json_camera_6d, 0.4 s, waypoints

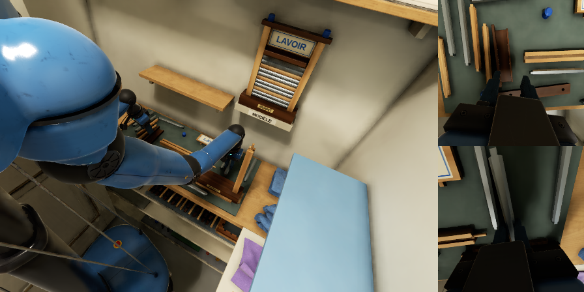R 53 98 1028, -9 70 71, 92 33 -20, 17. L -365 -87 1025, 7 49 87, 77 53 -36, 42. Base. Camera 1696, 15 -70 -70
{"right": {"position": [0.053, 0.098, 1.028], "rotation": [0.371, -0.640, 0.674, 0.924, 0.326, -0.199], "gripper": 0.017}, "left": {"position": [-0.365, -0.087, 1.025], "rotation": [0.632, -0.696, 0.341, 0.772, 0.527, -0.355], "gripper": 0.042}, "base": [0.000, 0.000, 0.000]}

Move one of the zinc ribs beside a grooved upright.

{"right": {"position": [0.016, 0.067, 1.024], "rotation": [-0.074, -0.729, 0.681, 0.994, -0.002, 0.106], "gripper": 0.000}, "left": {"position": [-0.365, -0.087, 1.025], "rotation": [0.632, -0.696, 0.341, 0.772, 0.527, -0.355], "gripper": 0.042}, "base": [0.000, 0.000, 0.000]}
